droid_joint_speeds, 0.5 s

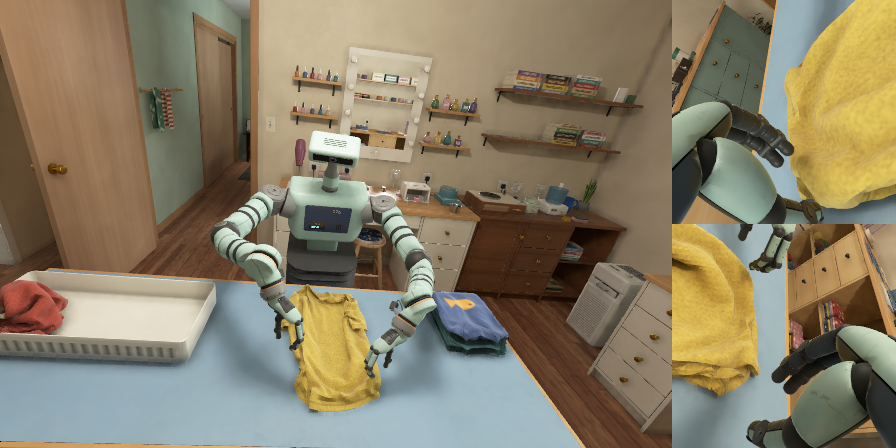R joints 88 44 -50 66 101 -77 0, 699 -123 933, 14 -10 -98, 57 82 0, 35, tips 13 15 104, 18 63 106, 3 63 105. L joints 79 34 -37 53 98 -74 -19, 719 121 862, 14 -1 -99, -50 86 -8, 42, tips 13 -12 104, 18 -67 105, 4 -66 105. Torso joints 161. Base. Camera 1271 -110 1514, -91 12 -41, 8 99 11

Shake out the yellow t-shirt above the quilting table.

[0.00, 0.00, 0.00, -0.01, 0.00, 0.00, 0.00, 0.56, 0.000, 0.000, 0.000, 0.000, 0.000, 0.000, 0.000, 0.000, 0.000, -0.07, -0.10, 0.01, -0.14, -0.07, 0.14, -0.18, 0.48, 0.000, 0.000, 0.000, 0.000, 0.000, 0.000, 0.000, 0.000, 0.000, 0.000, 0.000, 0.000, 0.000]
